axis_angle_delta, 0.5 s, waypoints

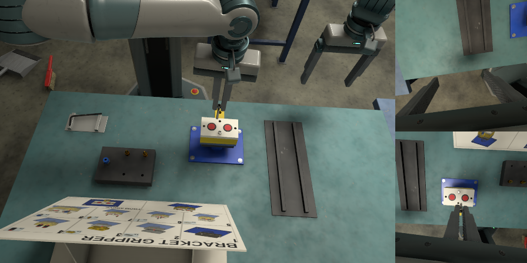R 570 46 191, 0 0 -100, -43 -90 0, 8. L 555 367 165, 0 0 -100, -34 -94 0, 112. Base. Camera 946 -146 756, -48 18 -86, 29 95 3

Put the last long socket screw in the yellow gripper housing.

right position: -0.1 1.1 -1.4; rotation: -0.01 0.04 1.00 7.0; gripper: 0.0
left position: 0.0 -0.1 0.0; rotation: 0.32 -0.73 -0.60 0.6
base: 0.0 0.0 0.0
